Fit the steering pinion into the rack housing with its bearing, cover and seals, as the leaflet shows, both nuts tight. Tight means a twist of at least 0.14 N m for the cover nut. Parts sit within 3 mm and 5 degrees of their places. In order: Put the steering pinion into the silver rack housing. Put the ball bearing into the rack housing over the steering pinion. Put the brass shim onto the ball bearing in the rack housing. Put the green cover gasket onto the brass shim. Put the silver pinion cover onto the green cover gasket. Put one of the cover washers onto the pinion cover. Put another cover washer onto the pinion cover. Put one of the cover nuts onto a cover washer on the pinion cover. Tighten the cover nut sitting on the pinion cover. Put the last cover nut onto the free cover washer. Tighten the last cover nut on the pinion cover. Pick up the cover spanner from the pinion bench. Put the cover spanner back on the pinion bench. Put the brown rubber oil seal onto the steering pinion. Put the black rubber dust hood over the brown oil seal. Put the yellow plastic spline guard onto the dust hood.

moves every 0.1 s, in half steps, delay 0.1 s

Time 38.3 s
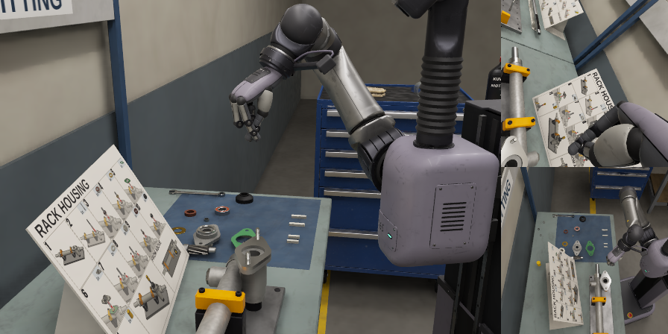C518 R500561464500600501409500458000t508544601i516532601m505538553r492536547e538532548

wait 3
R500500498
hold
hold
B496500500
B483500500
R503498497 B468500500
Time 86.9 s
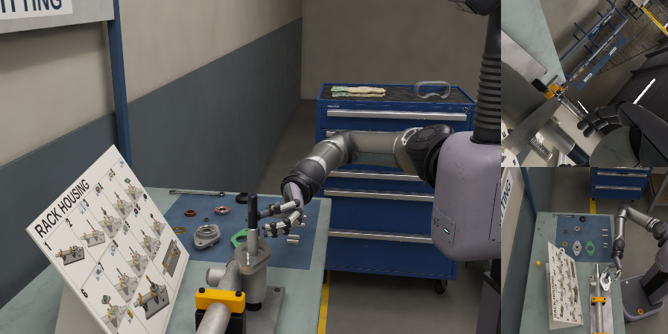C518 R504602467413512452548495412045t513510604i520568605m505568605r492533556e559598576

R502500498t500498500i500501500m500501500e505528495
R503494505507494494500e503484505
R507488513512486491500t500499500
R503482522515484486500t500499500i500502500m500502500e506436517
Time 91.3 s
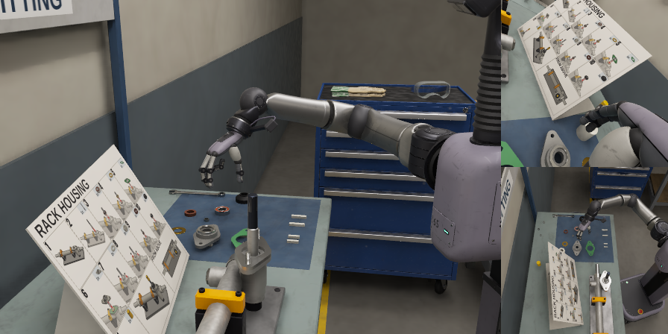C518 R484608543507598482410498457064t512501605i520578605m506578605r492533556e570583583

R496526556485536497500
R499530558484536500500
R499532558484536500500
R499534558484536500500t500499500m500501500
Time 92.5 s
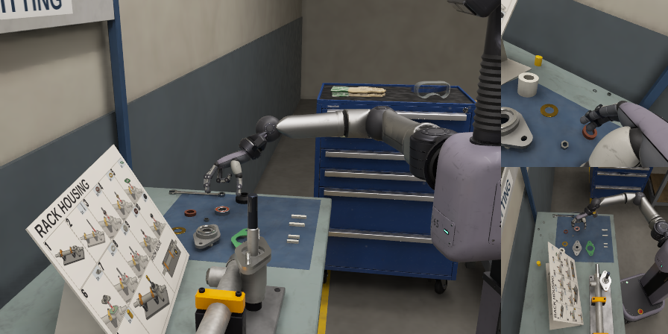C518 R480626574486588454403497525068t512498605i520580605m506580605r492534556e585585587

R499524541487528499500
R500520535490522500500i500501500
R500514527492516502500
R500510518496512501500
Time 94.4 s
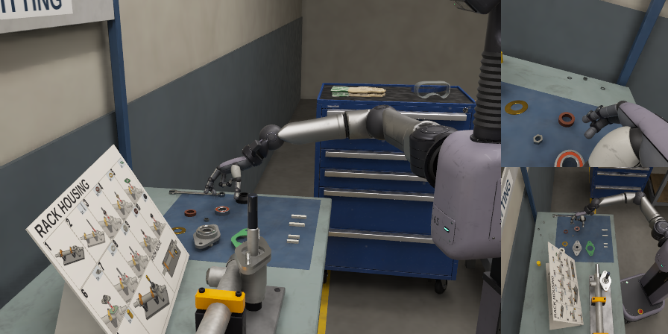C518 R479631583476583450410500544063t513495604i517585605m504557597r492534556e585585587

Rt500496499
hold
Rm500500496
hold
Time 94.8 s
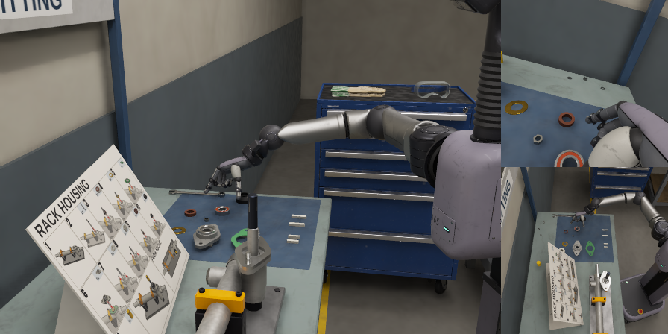C518 R479631583476583450410500544060t512490603i513588604m505537563r492534556e585585587

Rm500500499
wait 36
R502508498t500507502i499495501
R502518498t500510502
R500526498t500509501i499495500
R498528500i500495499
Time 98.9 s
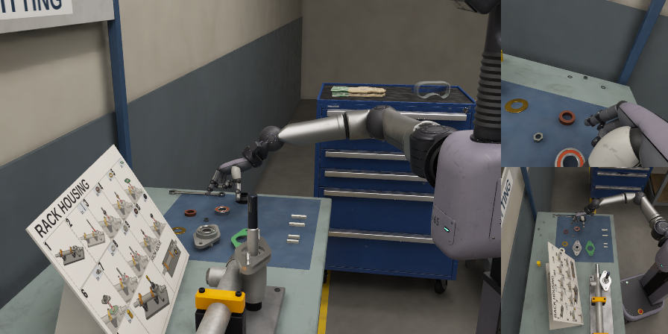C518 R479633583476583450410500544052t512495604i513582606m505537562r492534556e585585587

R500530500t500503500i500495499
R502528498t500504500
R502522498t500505500i500499499
R502516498i500499500
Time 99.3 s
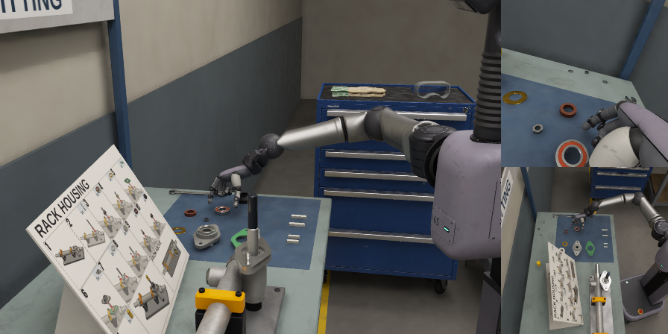C518 R479638584476583450410500544042t513501605i512574606m505537562r492533556e584585587

R502512498t501514500i501487500m500500498r500500498
R501512496t500502500i500497500m500500501r500501500
R502510498t501510499i501489499m500500499r500500499
R500510498t500495500i500506500m500500501r500500501
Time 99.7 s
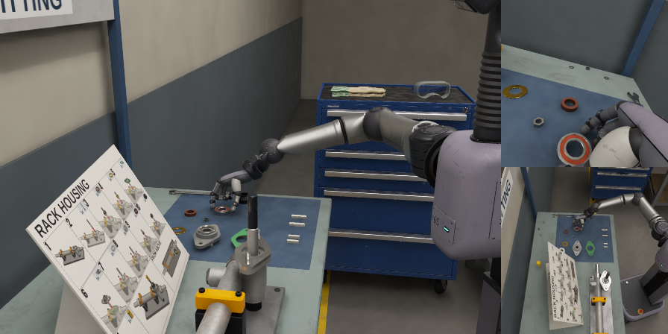C518 R479641584476583450410500544028t513510605i513567606m505537561r492534555e583586587

R500506498
Rt499494500
hold
Rt499498500
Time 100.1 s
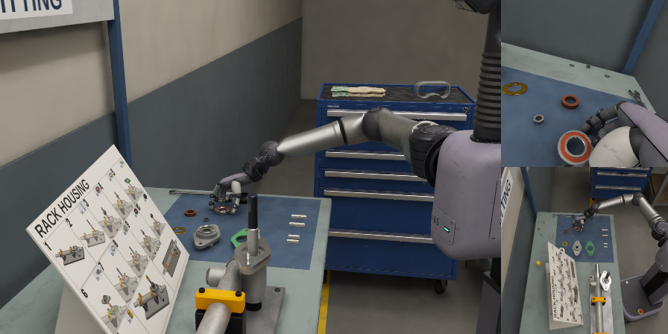C518 R479643584476583450410500544034t514507605i513572606m505536562r492534555e583586587

hold
Rt499504500i500498500
Ri500497500
hold
Rt499504500i500497500
Rt499504500i500497500
Ri500496500
Rt499504500i500496500
Rt499504500i500495500
Ri500495500
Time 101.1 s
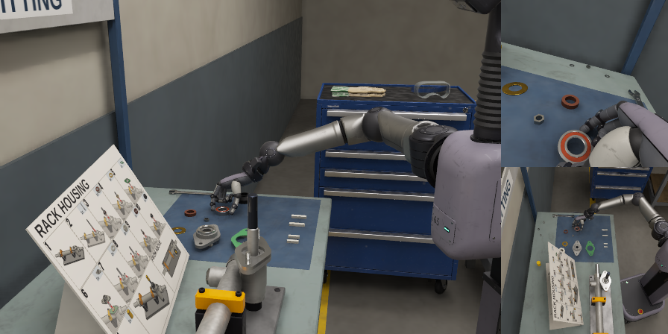C518 R479642584476583450410500544026t514512605i513566606m505536562r492534556e583586587

R500494498t499504500i500494500
R502490498t499503499i500496499
R501484496t500509498i501491498m500500498r500500498
R501480496t501510498i501491498m500500497
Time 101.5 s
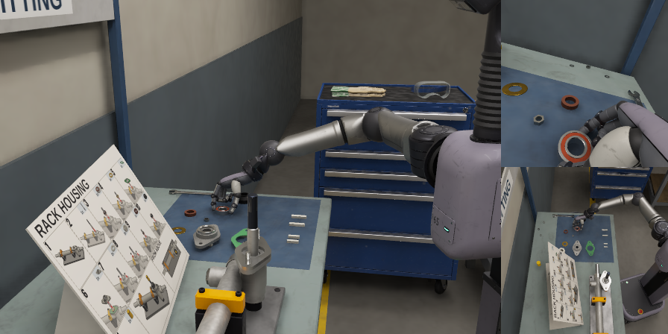C518 R479642584476583450410500544024t513513605i513564606m505536562r492534555e583586587

R501480496t501508499i500493499r500500497
R500480498m500500497
R500482498t501509499i501491499r500500498
R500484498t501511498i501489498m500500497r500500498
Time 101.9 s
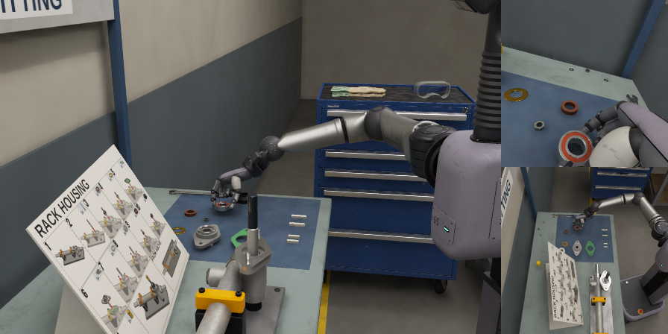C518 R479639583476583450410500544023t513514604i513563605m505537559r492534552e584585587

R500488498t501513498i501488498r500500498
Rt501514498i501486497m500500497r500500498
Rt501516497i502484496r500500498
Rt501517497m500500498r500500498
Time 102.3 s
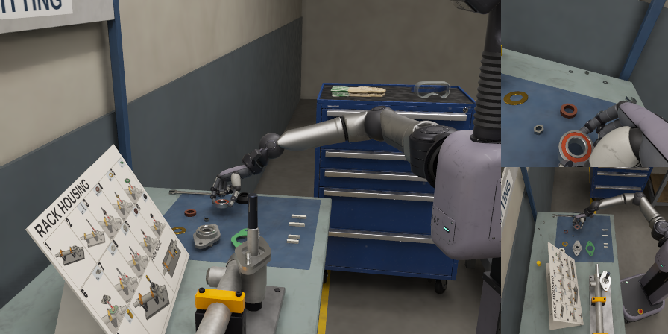C518 R479637583476583450410500544023t513514604i512563605m505537555r492534550e584585587

Rm500501498r500501498
hold
R501492496500498500500
R503486493
R504478491500496500500r500501499
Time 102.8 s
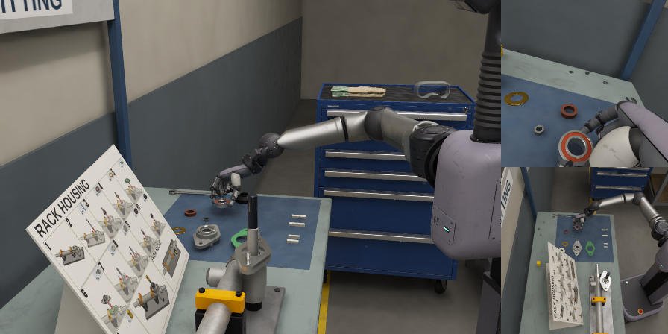C518 R479636583476583450410500543023t513514604i513563605m505538553r492535548e584585587

R506472488500494500500
R505464485500492500500
R504456483500492500500
R501448479500490500500
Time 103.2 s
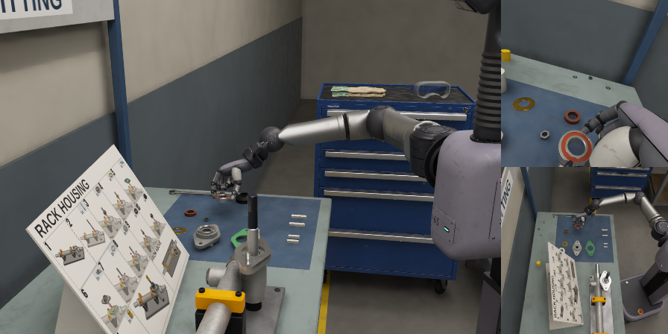C518 R480631581478583449408500540023t513514604i513563605m505538553r492536547e586585587

R502442475500490500500
R506442462500488500500
R509446449500488500500
R510452436500486500500
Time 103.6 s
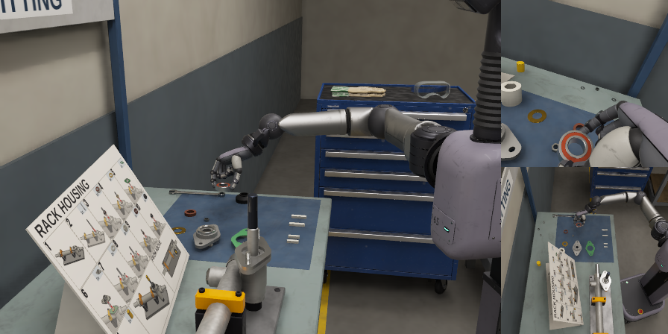C518 R481622576481583447406500534023t513514604i513563605m505538553r492536547e587584588

R511458430500486500500
R510460428500486500500
R511460430500486500500
R513458429500484500500
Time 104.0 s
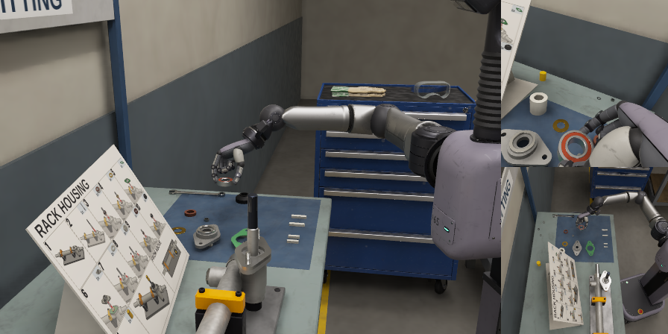C518 R483614564486583446403500526023t513514604i513563605m505538553r492536547e587584588

R514456427500484500500
R511456424500484500500
R507456423500486500500
R503458423500486500500
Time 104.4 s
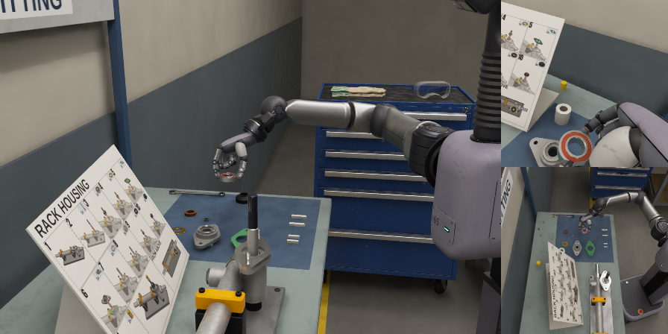C518 R485606551491583445401500516023t513514604i513563605m505538553r492536547e586583587

R504460425500486500500
R509458424498486500500
R514458425500486498500
R514456427500486500500
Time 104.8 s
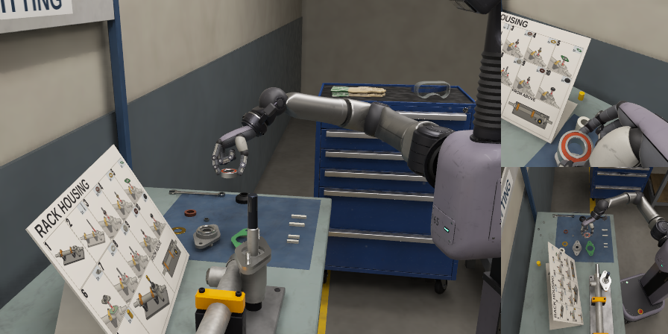C518 R486599537496583444400500508023t513514604i513563605m505538553r492536547e581583587

R512456427500484500500
R510456428500484500500
R510456428500486500500
R512456426500486500500
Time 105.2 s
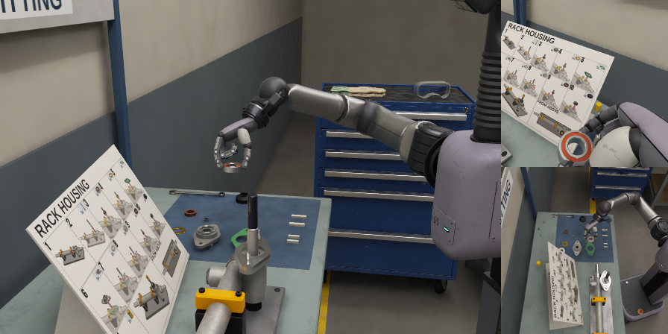C518 R489591524502583444400501498023t513514604i513563605m505538553r492536547e575581585

R512456426498486500500e457492483
R511454424500486500500
R511458424500486500500
R513466421500486500500
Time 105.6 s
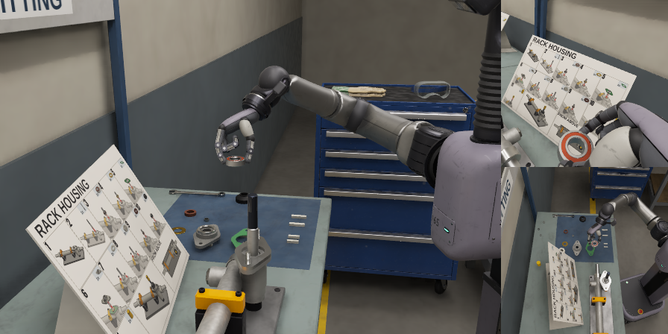C518 R491583511506583445401501489023t513514604i513563605m505538553r492536547e568579582

R515480421500484500500
R516490418502484500500
R516494418502486500500e454492469
R515494414502486500500
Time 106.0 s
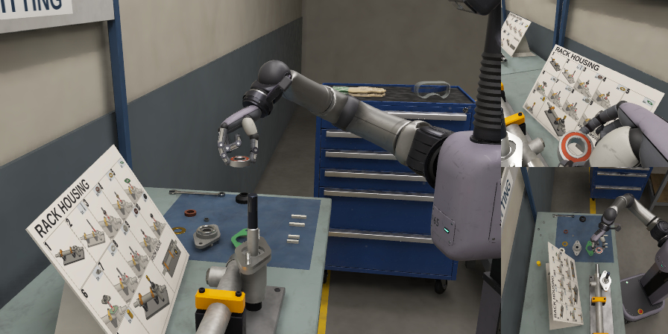C518 R494580496512583446402501480023t513514604i513563605m505538553r492536547e560576577

R517492414502486500500
R516492416502486500500
R515490423502488500500
R513490431502488500500
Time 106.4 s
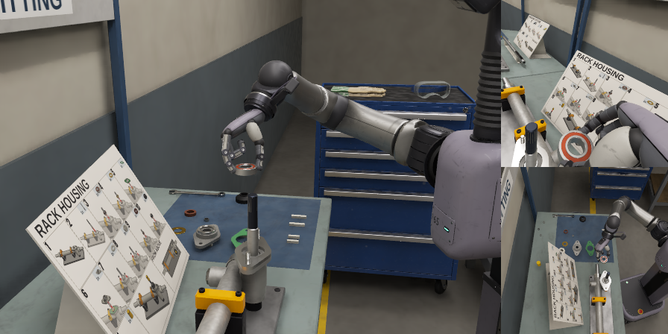C518 R497579481517584449404502471023t513514604i513563605m505538553r492536547e551574571

R513490438500490502500e467490462
R512492444500492502500
R510496453500494500500
R506502462500496500500
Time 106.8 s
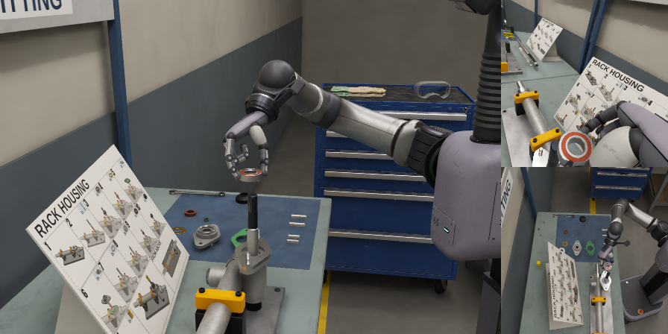C518 R499578470520585451406502466023t513514604i513562605m505538553r492536547e545571564

R504512470
R503514479
R504512483
hold
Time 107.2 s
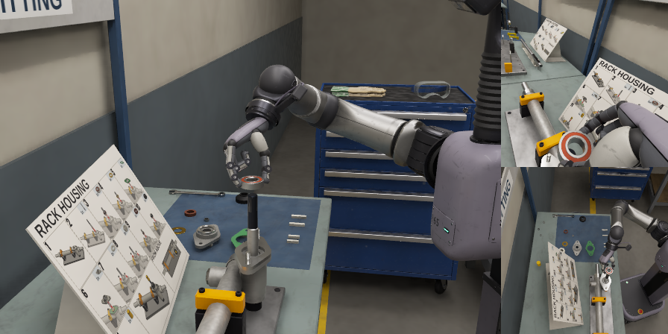C518 R499580466521585451407502464023t513514604i513562605m505538553r492536547e542571561

hold
hold
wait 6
R504502499
R503506497
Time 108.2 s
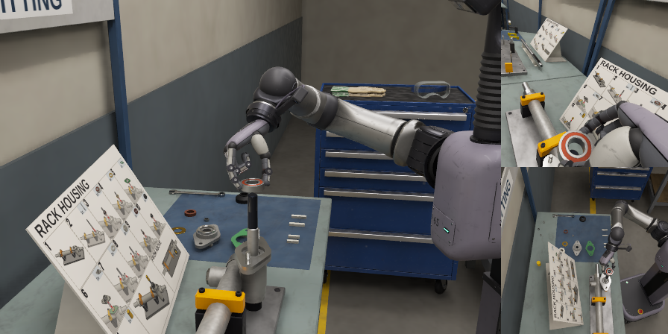C518 R499580465521585451407502464023t513514604i513562605m505538553r492536547e542571560

R503510497
R502510498
R502510498
R502508498
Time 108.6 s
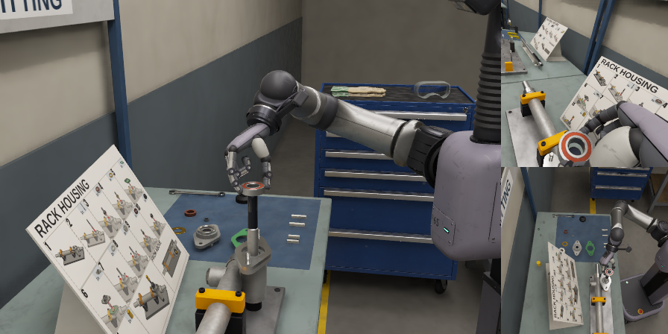C518 R499582465520585451407502464023t513514604i513562605m505538553r492536547e542571561

R502508498
R500508498
R500508498
R502506498
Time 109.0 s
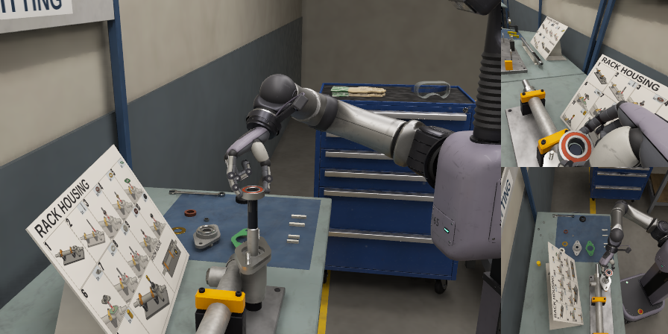C518 R499584465521585451407502464023t513514604i513562605m505538553r492536547e542572561

R504508499
R504508499
R504510499
R502512498
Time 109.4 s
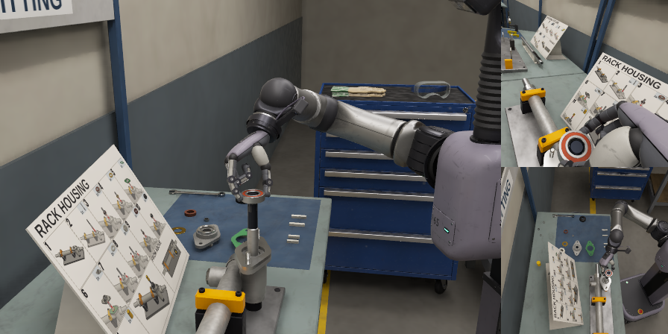C518 R500586465521585451407502464023t513514604i513562605m505538553r492536547e543572562

R502516498e498512500
R500518498
R500522500
R502524500
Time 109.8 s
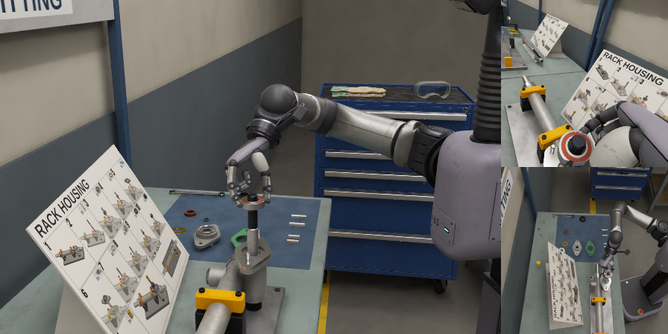C518 R499589465521585451407502464023t513514604i513562605m505538553r492536547e542574562

R502526498
R502526498
R502524498
R502522498
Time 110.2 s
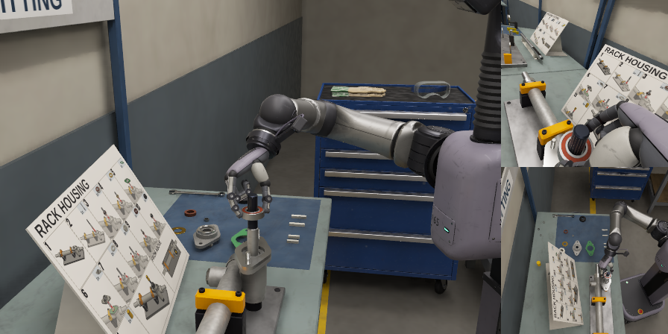C518 R499594465521585451407502464023t513514604i513562605m505538553r492536547e543576563

R502518498
R501514496
R501510496
R502506498
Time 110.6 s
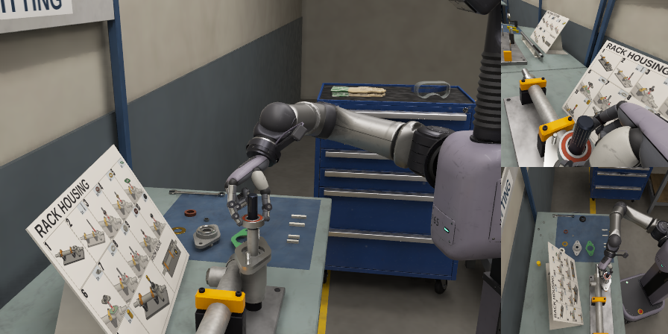C518 R499597465520585451407502464023t513514604i513562605m505538553r492536547e543577563

hold
hold
hold
R502500498t502517497
hold
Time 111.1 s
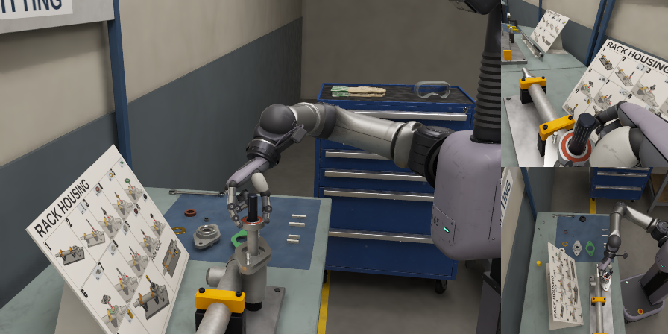C518 R499598465521585451407502464023t513514604i513562605m505538553r492536547e543577563

R502502500
R502504500
hold
R502502498
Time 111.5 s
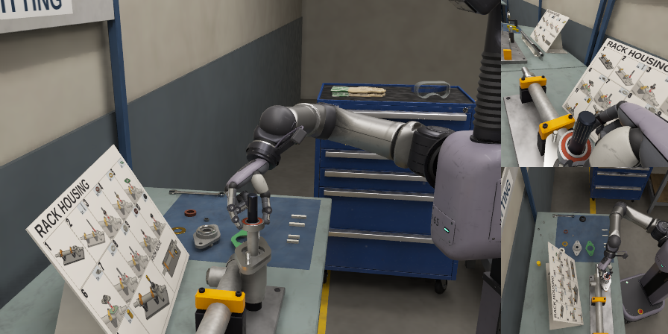C518 R499599465521585451407502464023t514514604i513563605m505538553r492536547e543578563

R502502498
R502504498
R502504498
R502504498
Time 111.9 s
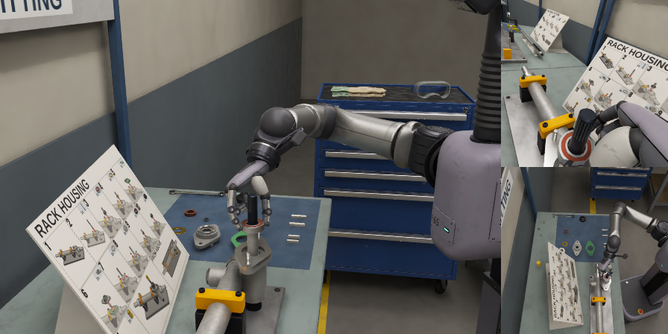C518 R499599465521585451407502464023t514514604i513562605m505538553r492536547e543578563

R502504498
R502506498
R502508500
R502510500
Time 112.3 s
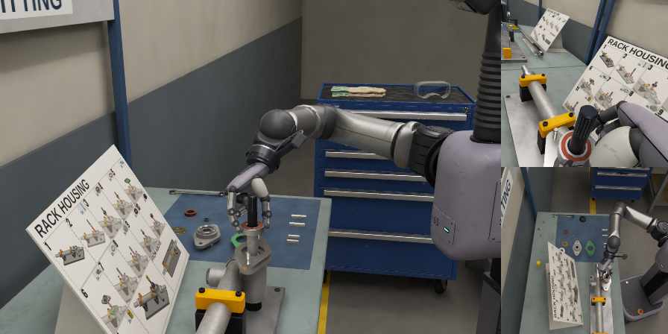C518 R499601465520585451407502464023t514514604i513562605m505538553r492536547e543578564

R502510500
R502512500e500512502
R502514500
R503514497
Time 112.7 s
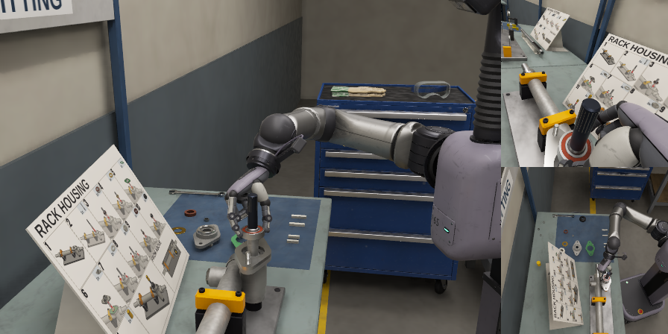C518 R499603465521585451407502464023t514514604i513563605m505538553r492536547e543579564

R503514495
R503516495
R502518498
R502518500
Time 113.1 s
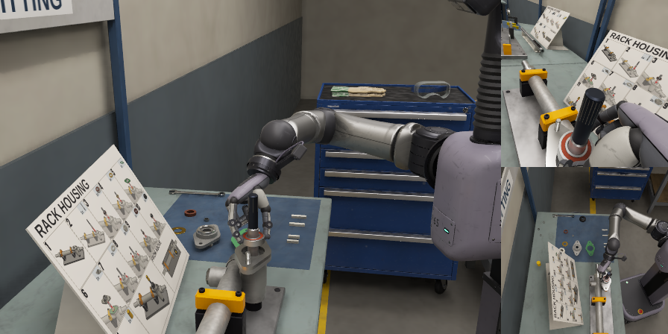C518 R500606464521585451407502464023t514514604i513563605m505538553r492536547e543581564

R502516500
R502514500
R500510500
R500508500
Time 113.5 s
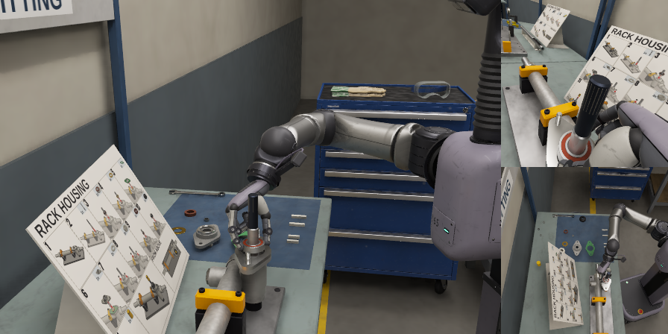C518 R499609465521585451407502464023t514514604i513563605m505538553r492536547e544582564

hold
R502502498
hold
Rt500517497
R502500498
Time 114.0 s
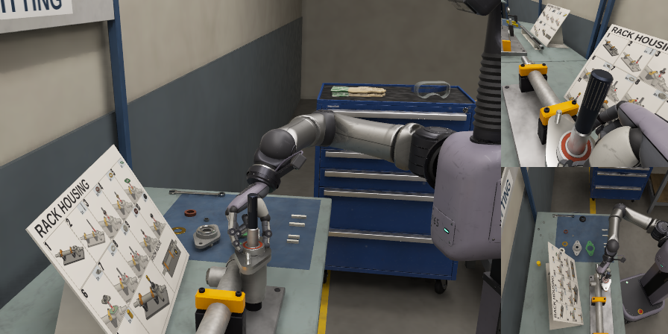C518 R499610465520585451407502464023t514514604i513563605m505538553r492536547e544582564

hold
hold
hold
Rt500513498i501488498
Rt500504500i500496500
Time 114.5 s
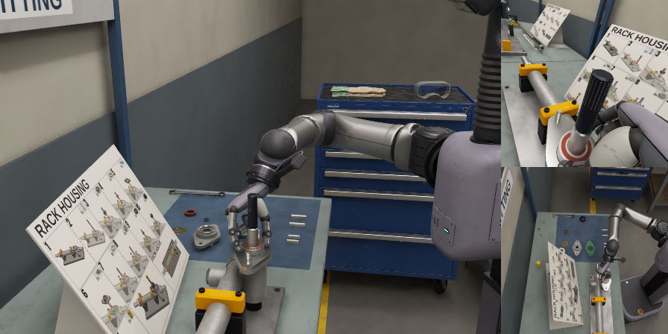C518 R499610465520585451407502464023t513514605i513562605m505538553r492536547e544582564

Rt500499500i500501500
R499500496t500498500i500502500
Rt500497500i500504500
Rt500496500i500504500
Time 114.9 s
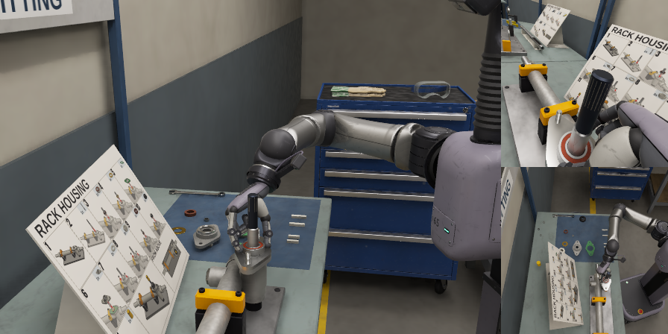C518 R499610465520585451407502464026t513512605i513564605m505538553r492536547e544582564

Ri500506500m500499504r500499504
Rt500498500i500506500m500499506
Ri500505500m500499506r500500505
Ri500504500m500500505r500499505
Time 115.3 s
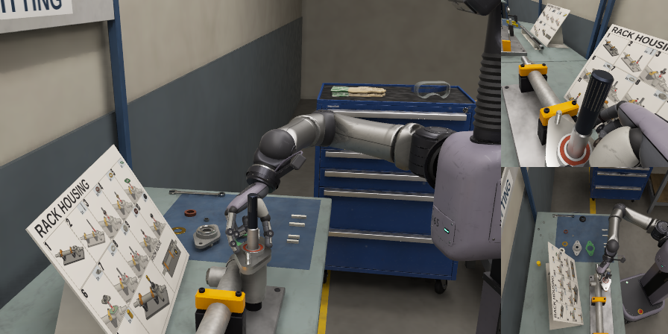C518 R499610465520585451407502464032t513508605i513570605m505536558r492535550e544582564

Rt500501500i500499500
Rm500500502r500499503
Rt499501499
Rm500500501
R502498500
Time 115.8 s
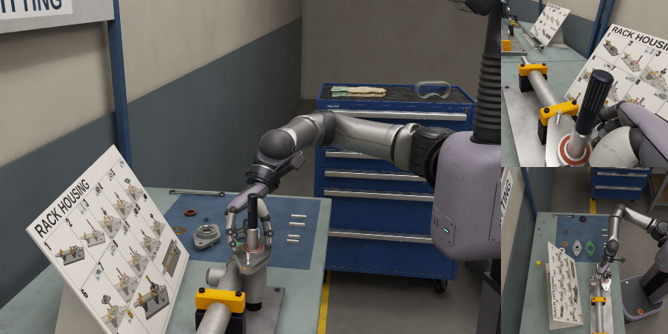C518 R499610465521585451407502464031t513509604i513570605m505536562r492534555e543582564

R504492499
R504486499t500501500i500499500
R502482498t500506500i500494500
R502482498t500504501i500497500
R502486498t500505500i500495500
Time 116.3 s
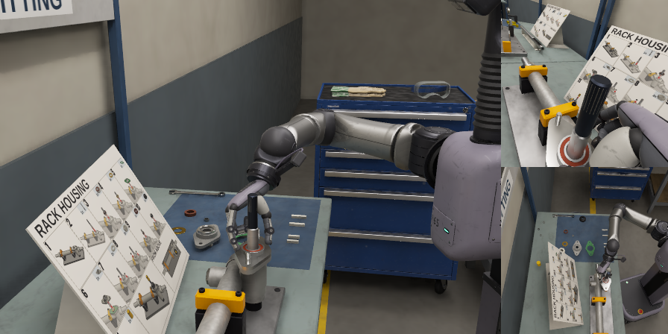C518 R499608465521585451407502464029t513511604i513568605m505536562r492534555e544581564

R502492500t500504500i500495500
Rt500504500
Rt500503500i500495500
R502498498t500499500i500499500
